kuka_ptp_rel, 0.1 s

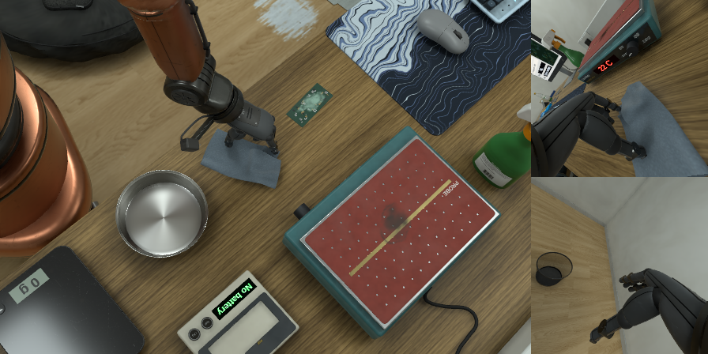R joints -28 39 -3 102 -73 30 83, 536 15 993, 0 0 -100, 100 0 0, 81, tips 13 -10 103, 18 89 104, 3 90 105, -11 90 102. L joints 76 40 -7 110 2 -27 2, 117 657 762, 1 1 -100, -10 -99 -1, 49, tips 13 4 104, 13 -78 107, 5 -37 62, -8 -34 55. Torso joints 112. Camera 558 632 1775, -35 4 -93, -4 100 6

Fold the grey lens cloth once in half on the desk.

L: GRIP(46.2)
L: SET_index({index_x 0.0, index_y -2.6, index_z -0.6})
